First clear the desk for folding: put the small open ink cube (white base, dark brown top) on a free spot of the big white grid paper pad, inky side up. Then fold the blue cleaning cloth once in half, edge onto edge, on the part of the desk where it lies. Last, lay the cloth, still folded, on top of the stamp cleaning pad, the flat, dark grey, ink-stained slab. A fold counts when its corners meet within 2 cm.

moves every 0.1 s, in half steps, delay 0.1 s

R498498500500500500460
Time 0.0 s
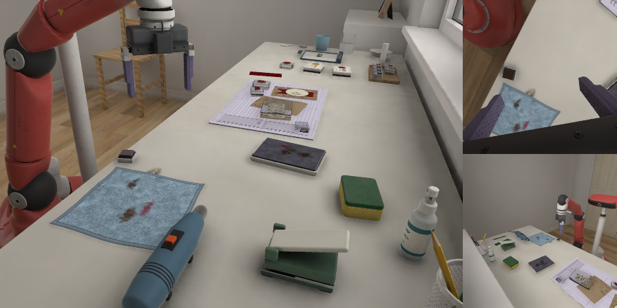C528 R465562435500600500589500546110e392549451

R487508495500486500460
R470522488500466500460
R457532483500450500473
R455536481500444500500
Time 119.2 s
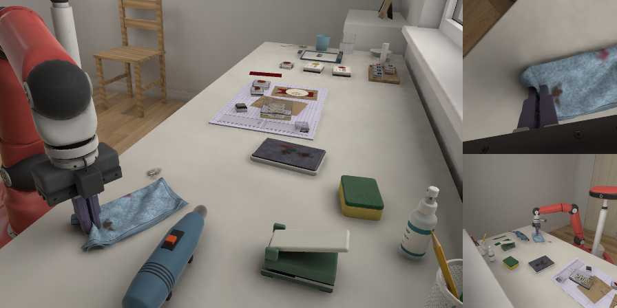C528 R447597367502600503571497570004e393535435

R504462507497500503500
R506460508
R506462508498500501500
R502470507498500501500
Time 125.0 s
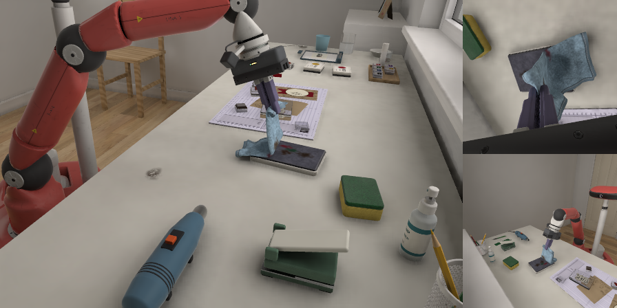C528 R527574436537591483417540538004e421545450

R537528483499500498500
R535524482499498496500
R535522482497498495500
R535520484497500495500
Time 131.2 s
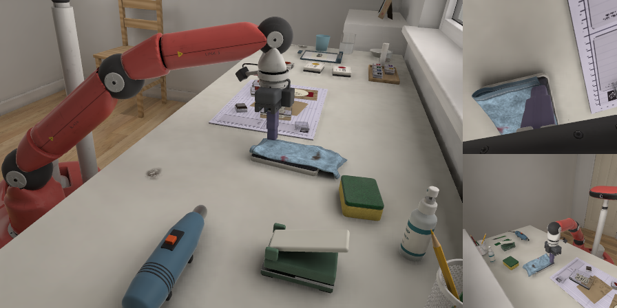C528 R527593447506600500541498591000e439559452

R491504504
R496504501
hold
hold
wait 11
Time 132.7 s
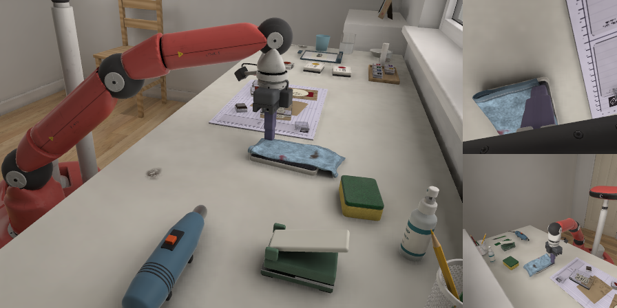C528 R525593448504600500542498591000e439559453

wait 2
R500482500500506494500
R501460502500516485500
R507442506503532478500
R515440508506550475500
R524456510511562474500
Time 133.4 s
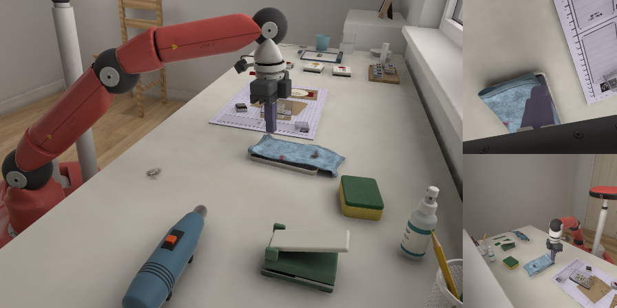C528 R526587449513599500552493585000e436556453

R530470512514566477500
R531480510517566480500
R532484512519566480500
R530484512523566481500
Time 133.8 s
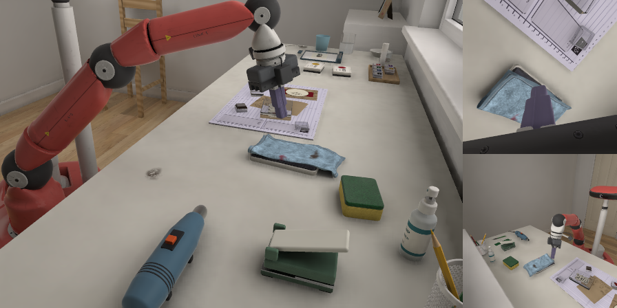C528 R533580451529596499583475551000e434554455

R532482512525566482500
R532484512528564480500
R532484514530562479500
R530484512532562481500
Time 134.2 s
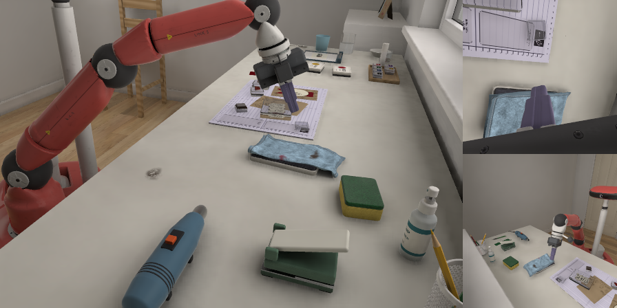C528 R540577453541591500591459501000e434555457

R528484511531556483500
R518490509519536488500
R504494501
hold
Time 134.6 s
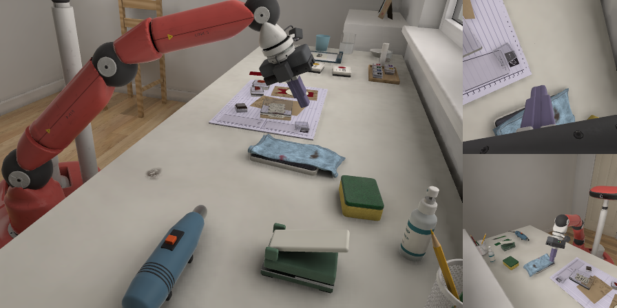C528 R546574455551586500578453459000e434555459

hold
R502504499486508497540
R507512496473518493500
R509516498467522494500
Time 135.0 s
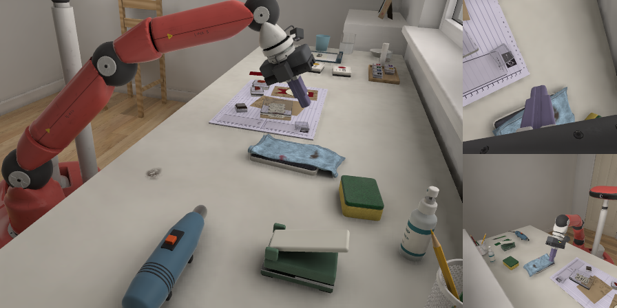C528 R547574455552585495576451458004e434554460

R508514494467522494500
R510516492466520496500
R508516492464520495500e519530556
R510514494464518497500
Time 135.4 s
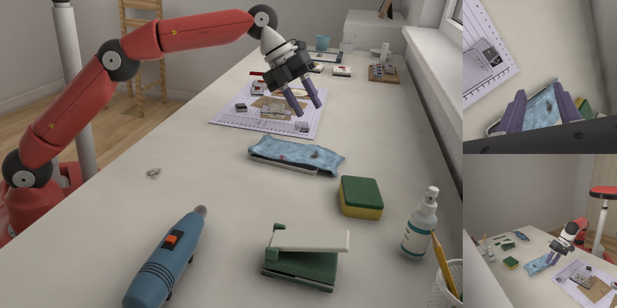C528 R549578454553578467568438460040e434556470

R509514496463516499500
R510516492463516501500
R510516494465516501500
R505510497477510501500
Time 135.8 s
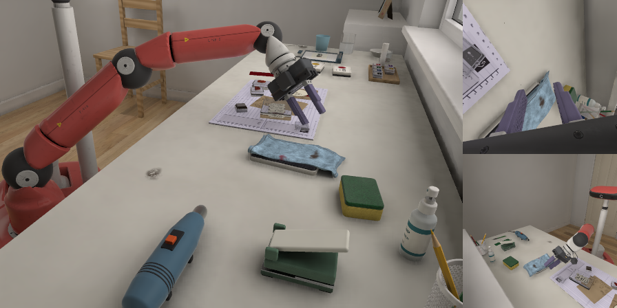C528 R552582452548565442563428471040e439564480

hold
hold
hold
hold
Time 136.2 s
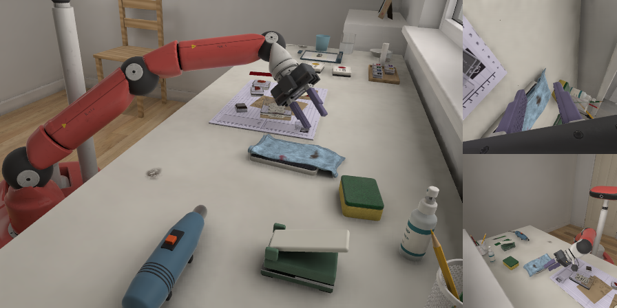C528 R553583452545559433561425475040e441568483

hold
hold
R497500497
hold
R496498499
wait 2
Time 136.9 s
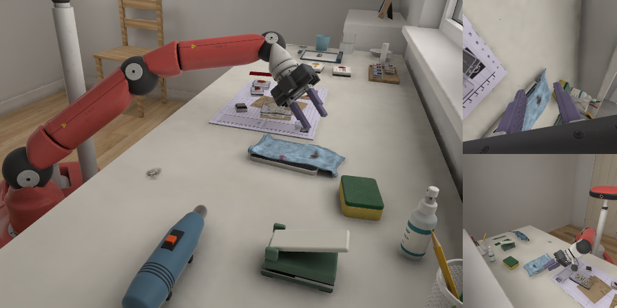C528 R553583452545559433561425475040e441568483

R478496497518494502460
R458494494536490505500
R447488491544486507500
R448496493545484511500
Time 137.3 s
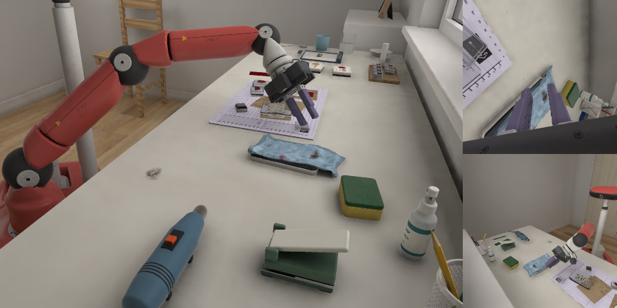C528 R547582451546570446565432466016e436561480

R449500491543484517500
R450502487540484522500
R450506485536484528500
R451508482535486533500
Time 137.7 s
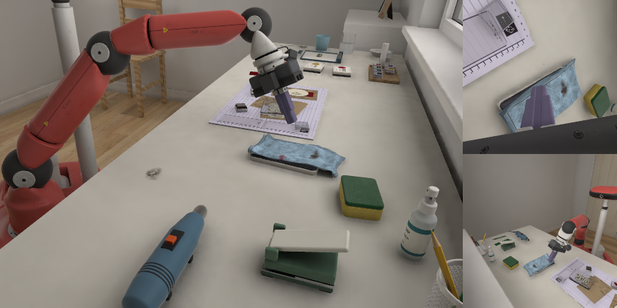C528 R537583448540588475577453457000e428551469

R453516480530488536500
R457524481526488535500
R467532490517492531500
R479536495508496525500
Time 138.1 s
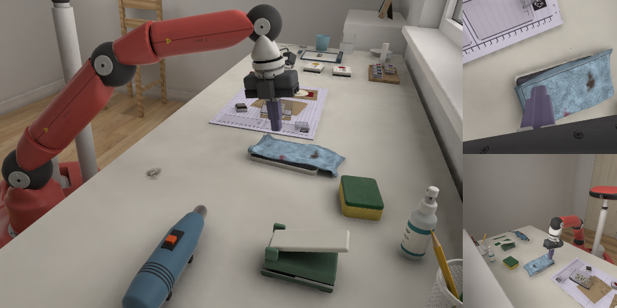C528 R528587445518598497589483458000e434554458

R487534501503500519500
R490526500500502515500
R491514502500500508500
R491504504
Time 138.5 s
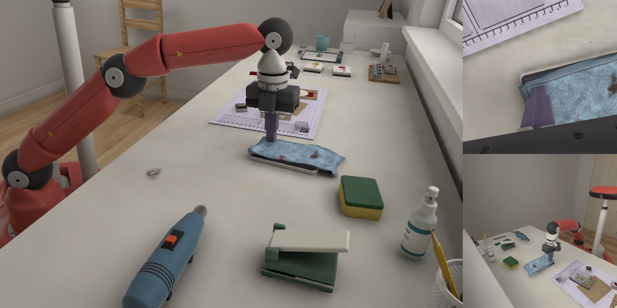C528 R526593444505600499591495458000e440560455

R488500505
R486500505
R488500505
R491500504
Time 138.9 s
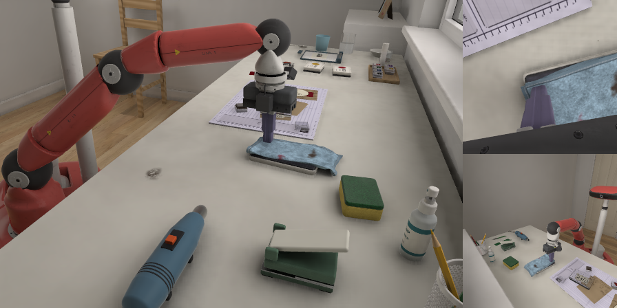C528 R524593445505600500591496459000e438558456

R493500502
hold
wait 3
R498496501
R498492501
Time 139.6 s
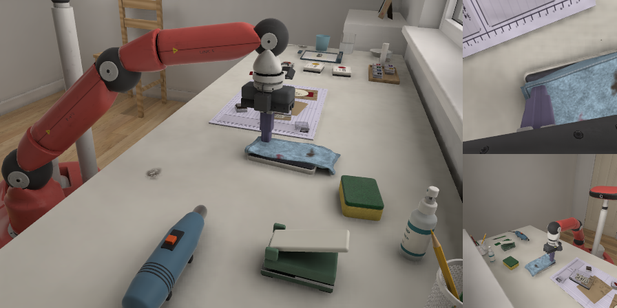C528 R523593446504600500591496459000e437557457

R494494509
R490496516
R489496520498500493500
R490496516493500486500
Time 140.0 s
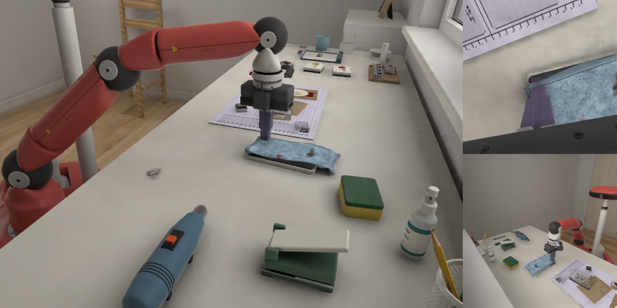C528 R523593447504600500591496459000e436556458

R488496514491502479500
R491500512488502474500
R493500511485500469500
R494500507485500469500
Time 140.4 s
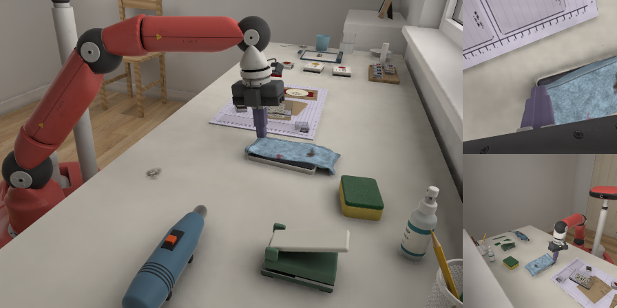C528 R521593450518598493589481458000e424547462

R495502503486500472500
R498504501488500474500
R498502501
R498500500497500495500
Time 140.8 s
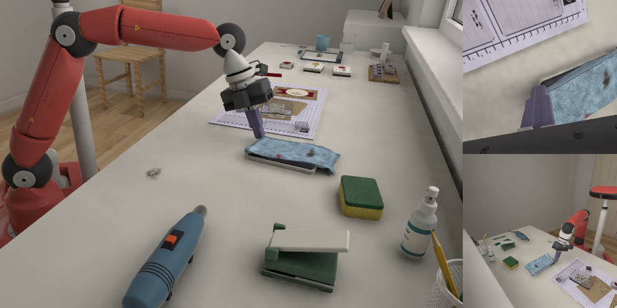C528 R521594451538591484583459462000e410539465

R498500500
hold
hold
hold
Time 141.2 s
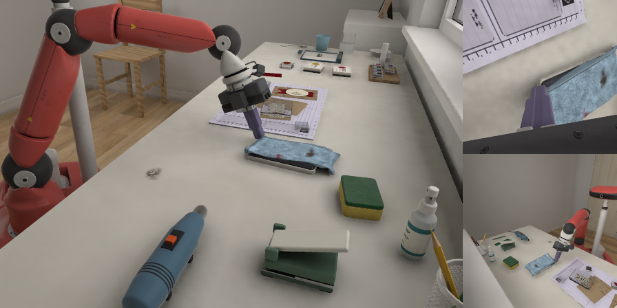C528 R520594451540590483582457462000e409539465

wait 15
R497484503
R496470509
R498464518496500501500
R504466526493500502500
R511474532493500502500
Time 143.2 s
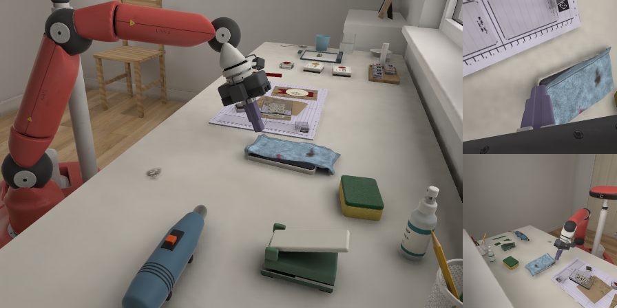C528 R520589453540590482582456463000e409539465

R514480528493500502500
R508490516
hold
R498498501500500500500
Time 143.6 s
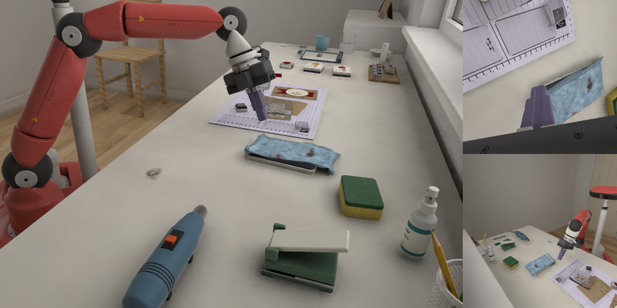C528 R522585458538590478583456465000e413541468

hold
R498498500
hold
R498498500
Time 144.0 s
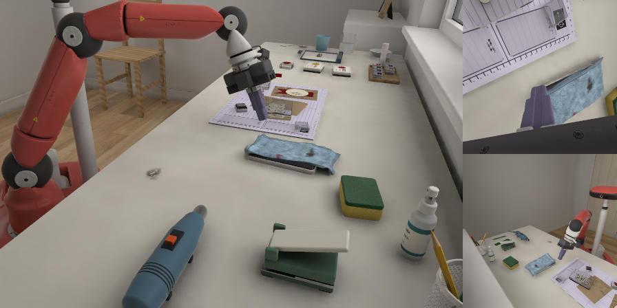C528 R522585459538590478583457465000e413541468

hold
R500498502
hold
hold
R498498500
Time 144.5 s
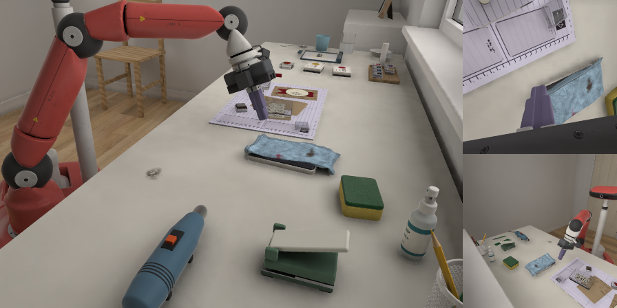C528 R523585459538590478583457465000e413541469

hold
R498498500500500500540
R498498500500500500540
R498498500500500500540
R498498500500500500534
hold
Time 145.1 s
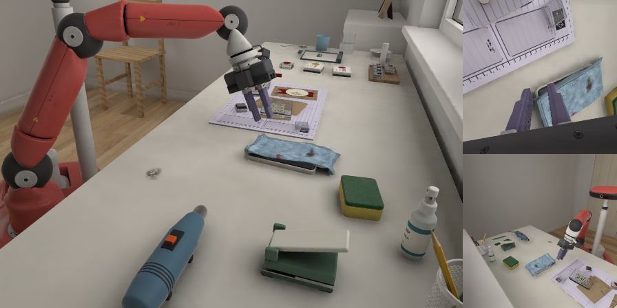C528 R523585459538590478583457465030e413541469

hold
hold
hold
R487482503500500500530
R476462506502500500500
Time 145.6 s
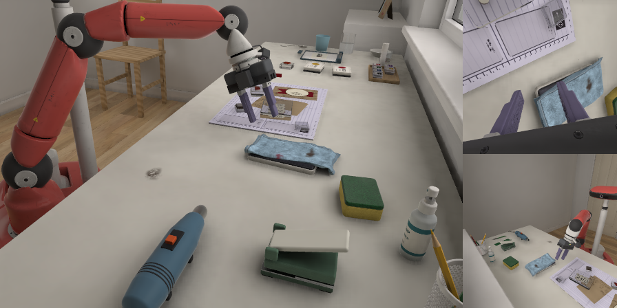C528 R523585458538590478583457465050e413541469

R468446511504500501500
R464440512506500501500
R462436513506500501500
R462436511506500501500
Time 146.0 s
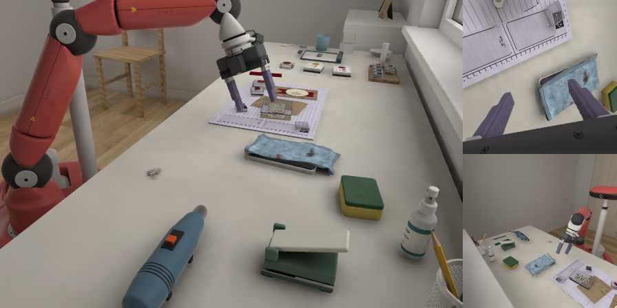C528 R517575460537591480583458464080e409539467

R467444510505500503500
R474456506
R485474502502500500500
R493490502
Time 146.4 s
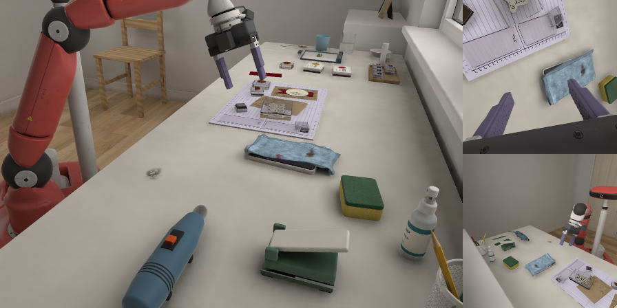C528 R510564462535592483584461462080e407538466

hold
hold
hold
hold
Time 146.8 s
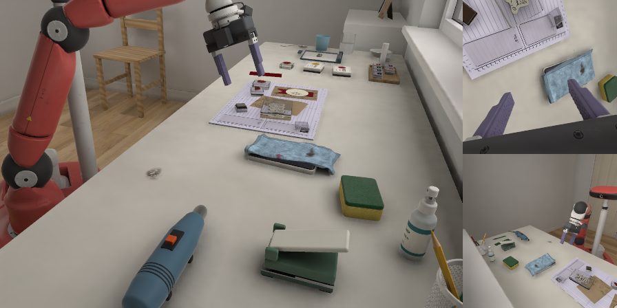C528 R510563463536592484584461462080e406538466

hold
hold
hold
hold
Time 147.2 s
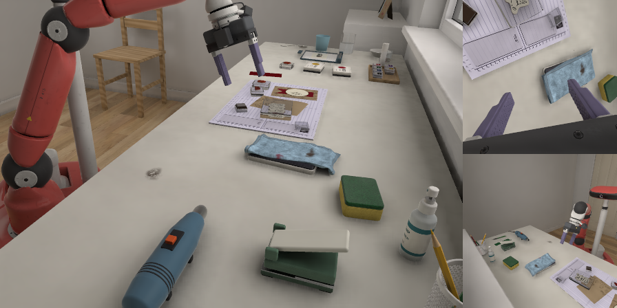C528 R510563463536592484584461462080e406538466

done
